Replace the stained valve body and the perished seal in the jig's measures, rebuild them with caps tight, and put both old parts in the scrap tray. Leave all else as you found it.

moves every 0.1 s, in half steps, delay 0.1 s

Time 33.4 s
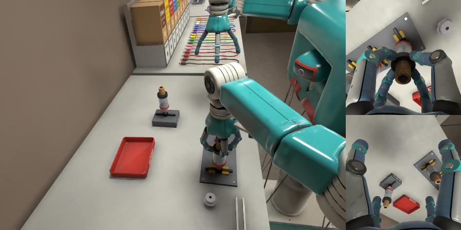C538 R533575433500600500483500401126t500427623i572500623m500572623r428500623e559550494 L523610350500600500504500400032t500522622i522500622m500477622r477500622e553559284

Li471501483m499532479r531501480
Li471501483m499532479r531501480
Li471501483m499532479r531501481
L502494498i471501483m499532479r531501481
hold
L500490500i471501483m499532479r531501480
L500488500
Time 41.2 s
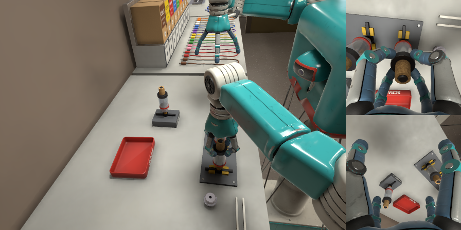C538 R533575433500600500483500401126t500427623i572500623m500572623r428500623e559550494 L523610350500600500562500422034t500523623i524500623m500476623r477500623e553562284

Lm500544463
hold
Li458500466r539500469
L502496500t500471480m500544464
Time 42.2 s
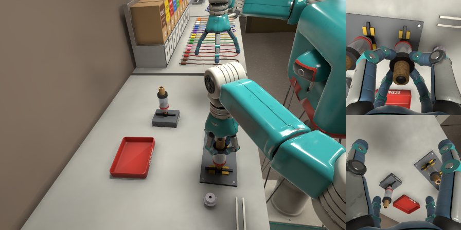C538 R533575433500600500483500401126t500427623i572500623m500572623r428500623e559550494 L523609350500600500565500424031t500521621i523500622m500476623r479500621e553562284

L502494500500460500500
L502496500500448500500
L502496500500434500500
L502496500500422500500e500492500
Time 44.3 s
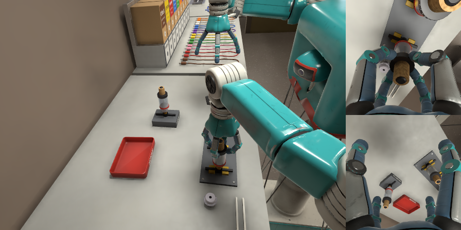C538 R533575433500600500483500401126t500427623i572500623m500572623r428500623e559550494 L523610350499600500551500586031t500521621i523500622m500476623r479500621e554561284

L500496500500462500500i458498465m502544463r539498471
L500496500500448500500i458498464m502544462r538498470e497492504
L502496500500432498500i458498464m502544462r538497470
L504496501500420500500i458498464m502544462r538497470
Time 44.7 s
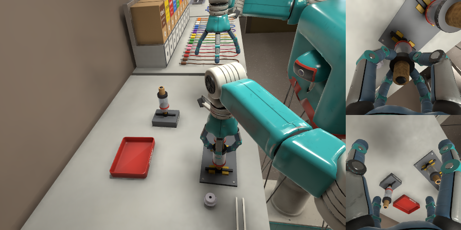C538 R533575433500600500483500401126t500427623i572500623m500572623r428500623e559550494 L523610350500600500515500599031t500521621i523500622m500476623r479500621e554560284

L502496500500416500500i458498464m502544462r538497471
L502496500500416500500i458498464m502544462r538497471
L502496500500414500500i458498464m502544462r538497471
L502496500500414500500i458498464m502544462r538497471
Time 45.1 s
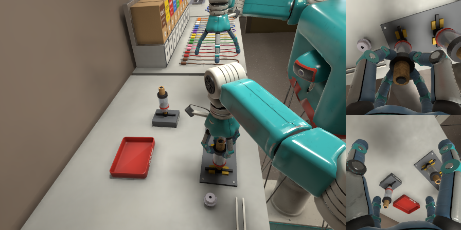C538 R533575433500600500483500401126t500427623i572500623m500572623r428500623e559550494 L523610350500600500454500589031t500521621i523500622m500476623r479500621e553560284

L502494500500416500500i458498464m502544462r538497471
L502494500500418500500i458498464m502544462r538497471
L502494500500426500500i458497464m502544462r538497471
L502496500500438500500t500472482i458497464m502544462r538497472
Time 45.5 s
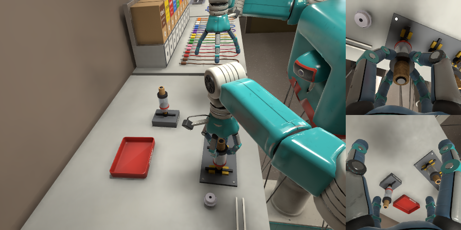C538 R533575433500600500483500401126t500427623i572500623m500572623r428500623e559550494 L523610350500600500412500548031t500521621i523500622m500476623r479500621e553560284

L502496500500454500500i458497464m502544462r538497472
L502496498500468500500i458497464m502544462r538497472
L502496498500482500500i458497464m502544462r538497472
Li458497464m502544462r538497472
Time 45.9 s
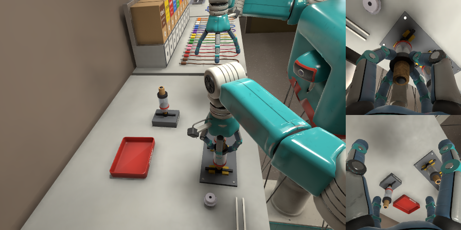C538 R533575433500600500483500401126t500427623i572500623m500572623r428500623e559550494 L523610350500600500403500524031t500521621i523500622m500476623r479500621e553560284

Li458497463m502544462r538497472
Li458497463m502544461r538497472
L502494500500498500500i458497463m502544461r538497472
L502494500500488500500i458497463m502544461r538497472e500492500
L502494500500476500500i458497463m502544461r538497472
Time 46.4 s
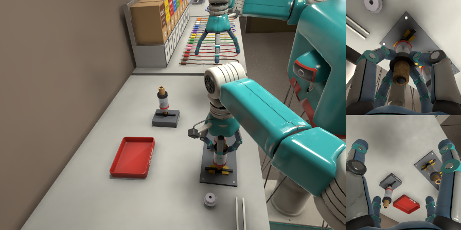C538 R533575433500600500483500401126t500427623i572500623m500572623r428500623e559550494 L523609350500600500402500520031t500521621i523500622m500476623r479500621e553560284

L502496500500462500500t501473482i458497463m502544461r538497472
L502496500500448500500i458497463m502544461r538497472
L502496500500432500500i458497464m502544461r538496472
L502494500500420500500i458497464m502544461r538496472
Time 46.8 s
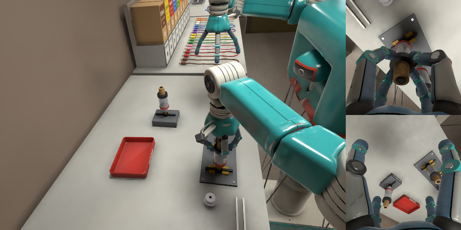C538 R533575433500600500483500401126t500427623i572500623m500572623r428500623e559550494 L523609350500600500402500482031t500521621i523500622m500476623r479500621e553559284

L502494500500416500500i458497464m502544461r537496473
L502496498500416500500t501473483i458497464m502544461r537496473
L502496498500414500500i458497463m502544461r537496473
L504496501500414500500i458497463m502544461r537496473
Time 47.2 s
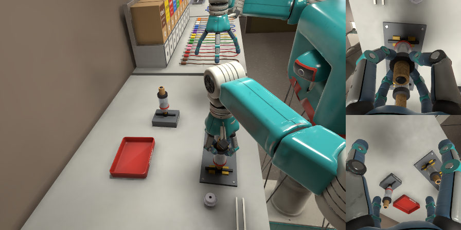C538 R533575433500600500483500401126t500427623i572500623m500572623r428500623e559550494 L523609350500600500431500428031t500521622i523500622m500476623r479500621e553559284

L502496500500416500500i458497463m502544461r537496473
Re500502500 L502496498500418500500i458497463m502544461r537496473e500490500
L502494498500426500500i458497464m502544461r537496473
L502494498500438500500i458497463m502544461r537496473
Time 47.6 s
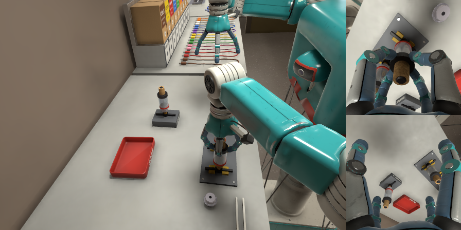C538 R533575433500600500483500401126t500427623i572500623m500572623r428500623e559550494 L523609350500600500483500401031t500521622i523500622m500476623r479500621e554558284

L502496500500454500500i458497463m502544461r537496473
L500496500500468500500i458497463m502544461r537496473
L500496498500482500500i458497464m502544461r537496474
L502496498i458497464m502544461r537496474
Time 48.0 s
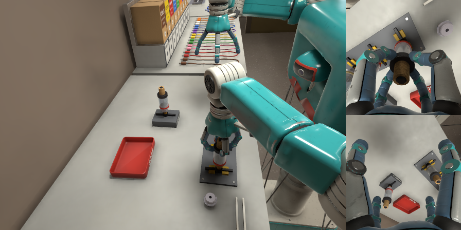C538 R533575433500600500483500401126t500427623i572500623m500572623r428500623e559550494 L523609350500600500509500400031t500521622i523500622m500476623r479500621e554558284

Li458497464m502544461r537496474
Li458497463m502544461r537496474
Li458497463m503544461r537496474
L502498500i458497463m503544461r537496474
L502500500t501474484i458496463m503544461r537496474
Lt501474484i458496463m503544461r537496474
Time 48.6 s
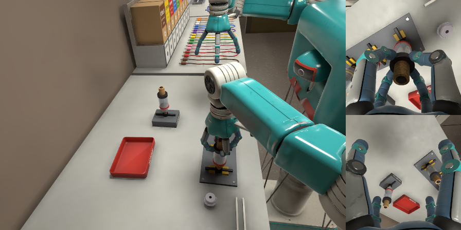C538 R533575433500600500483500401126t500427623i572500623m500572623r428500623e559550494 L523610350500600501509500400032t500521622i523500622m500476623r478500621e554558284

Lt501474484i458496463m503544461r537496474
Li458496463m503544460r537496474
Li458496463m503544460r537495474
Lt500479489i464497475m502537473r530496482
Lt500493497i486498494m501515494r511498496
Lt500501500i501500500m500499500r499500500
Lt500502500i501500500m500498500r498500500
Lt500503500i502500500m500498500r498500500
Lt500503500i503500500m500497500r497500500
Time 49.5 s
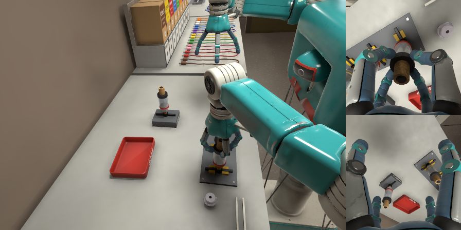C538 R533575433500600500483500401126t500427623i572500623m500572623r428500623e559550494 L523610350500600500509500400037t500524622i526500623m500473623r476500622e554558284

Lt500509500i509500500m500492500r491500500
Lt500508501r490500501
Lt500506501m500495500r493500501
Li502500500
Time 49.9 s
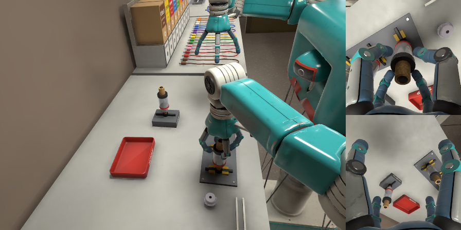C538 R533575433500600500483500401126t500427623i572500623m500572623r428500623e559550494 L523610350500600500509500400052t500532623i533500623m500466623r467500623e554558284

Lt500502500
hold
L502496500500502500500
L502496500500510500500
L502496500500522500500
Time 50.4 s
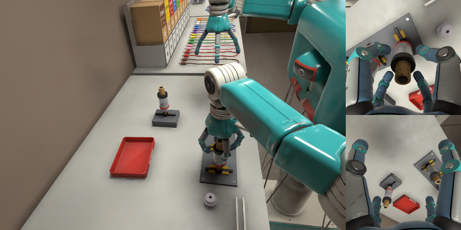C538 R533575433500600500483500401126t500427623i572500623m500572623r428500623e559550494 L523610350500600500506500400056t500535623i534500623m500465623r466500623e554558284

L502498500500536500500
L504498499500548500500
L504498499500560500500
L502496500500572502500
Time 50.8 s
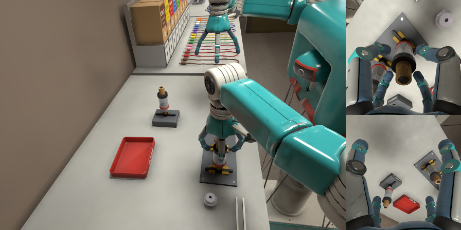C538 R533575433500600500483500401126t500427623i572500623m500572623r428500623e559550494 L523610350501600500472500404056t500535623i534500623m500465623r466500623e554559284

L502496500500586502500
L502496500500596500500
L500496500500600500500
L500496500500602500500
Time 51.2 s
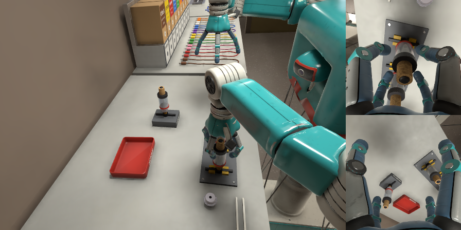C538 R533575433500600500483500401126t500427623i572500623m500572623r428500623e559550494 L523610350500600500418500443056t500535623i534500623m500465623r466500623e554560284

L502496498500602500500
L502496498500602500500
L502496498500602502500
L502498500500604502500e500496500
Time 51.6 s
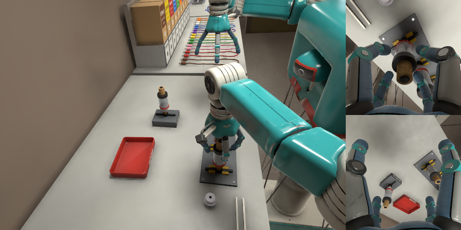C538 R533575433500600500483500401126t500427623i572500623m500572623r428500623e559550494 L523610350500600500401500515056t500535623i534500623m500465623r466500623e554560284

L502498500500604500500
L500496500500602500500
L500496500500602500500
L502496500500602500500
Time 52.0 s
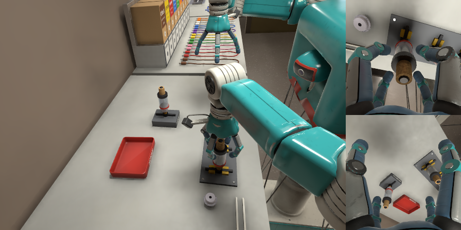C538 R533575433500600500483500401126t500427623i572500623m500572623r428500623e559550494 L523610350500600500440500580056t500535623i534500623m500465623r466500623e553560284

L502496500500602500500
L502494498500602500500
L502496498500602500500
L502496500500602500500
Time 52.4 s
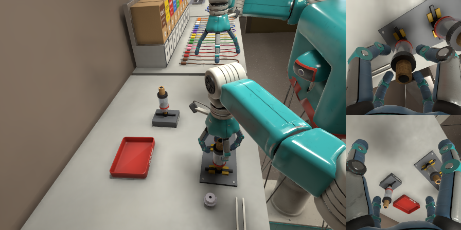C538 R533575433500600500483500401126t500427623i572500623m500572623r428500623e559550494 L523610350500600500511500599056t500535623i534500623m500465623r466500623e554561284

L502496502500602500500
L502496500500602500500
L502498500500602500500
L502498500500602500500e500496500
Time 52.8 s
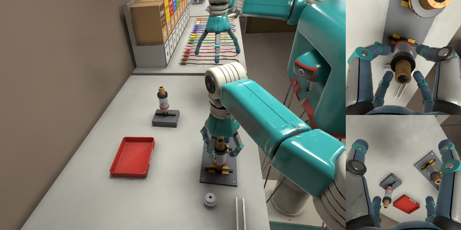C538 R533575433500600500483500401126t500427623i572500623m500572623r428500623e559550494 L523610350500600500576500565056t500535623i534500623m500465623r466500623e553562284

L502496500500602500500
L502496498500602500500
L502498498500602500500
L500496498500602500500
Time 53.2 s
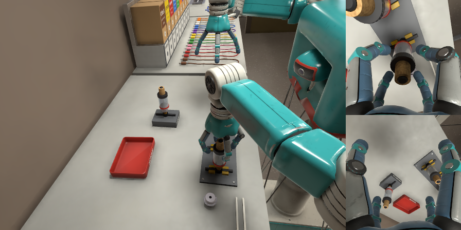C538 R533575433500600500483500401126t500427623i572500623m500572623r428500623e559550494 L523610350500600500600500495056t500535623i534500623m500465623r466500623e554561284

L500496498500592500500
L502496500500580500500
L502496500500568500500
L502496500500556500500
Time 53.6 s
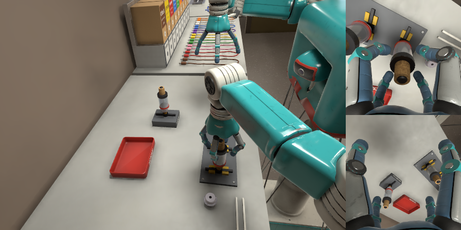C538 R533575433500600500483500401126t500427623i572500623m500572623r428500623e559550494 L523610350500600500579500438056t500535623i534500623m500465623r466500623e554562284

L502496500500540500500
L502496500500528500500
L502496500500516500500
hold
